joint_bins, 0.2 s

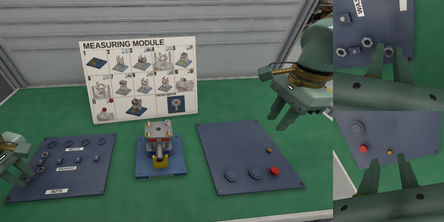R joints 125 59 -105 110 -113 111 -81, 469 -295 142, 0 0 -100, 100 8 0, 30. L joints 132 85 -128 129 -123 100 -93, 368 375 33, 0 0 -100, -96 27 0, 16. Torso joints 258. Base. Camera 184 0 431, 75 0 -67, 0 -100 0

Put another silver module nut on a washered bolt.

128 128 128 128 128 128 128 69 134 129 134 130 129 141 127 1 128 128 128 128
